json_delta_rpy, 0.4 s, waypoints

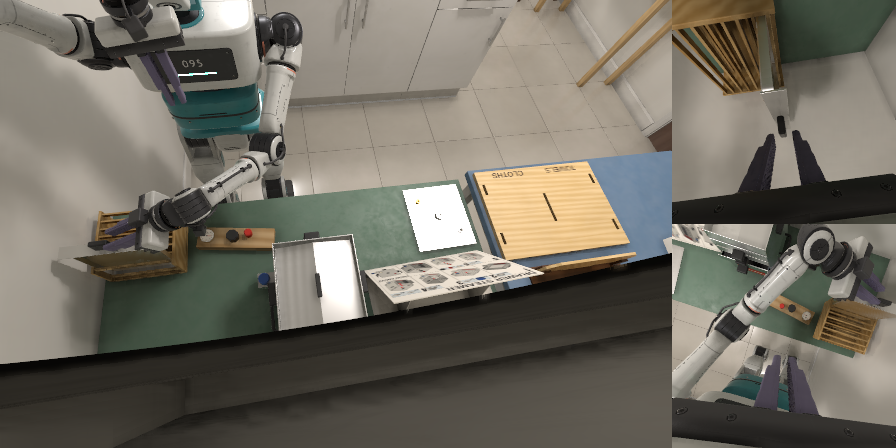R 302 -20 501, 8 4 -100, 15 -99 -3, 12. L 528 -235 300, -1 -87 -50, 100 -2 0, 28. Base. Camera 868 191 1056, -37 14 -92, 17 98 8

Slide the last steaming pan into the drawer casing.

{"left": {"position": {"x": -3.2, "y": -36.2, "z": -31.2}}}
